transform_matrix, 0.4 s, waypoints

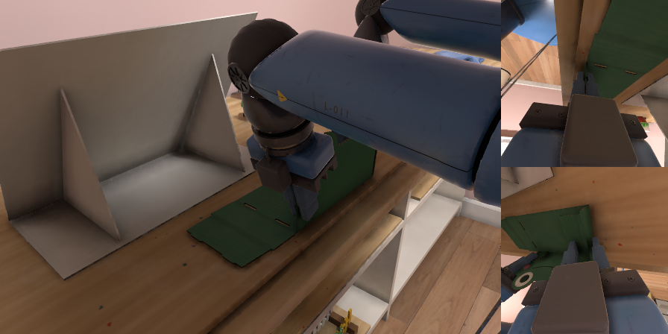R 369 -233 61, 13 33 -93, -35 -86 -36, 30. L 385 -32 49, -10 -32 -94, 95 -32 1, 7. Base. Camera 277 388 333, 36 -81 -46, -92 -38 -4
right matrix: 0.927 -0.351 0.134 0.369 -0.376 -0.864 0.334 -0.233 -0.002 -0.360 -0.933 0.061; gripper: 0.030
left matrix: 0.305 0.947 -0.104 0.385 0.890 -0.322 -0.324 -0.032 -0.340 0.006 -0.940 0.049; gripper: 0.007
base: 0.000 0.000 0.000

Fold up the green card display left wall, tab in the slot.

right matrix: 0.927 -0.373 0.050 0.369 -0.376 -0.918 0.126 -0.238 -0.001 -0.135 -0.991 0.045; gripper: 0.029
left matrix: 0.306 0.946 -0.103 0.385 0.888 -0.323 -0.328 -0.031 -0.344 0.009 -0.939 0.049; gripper: 0.000
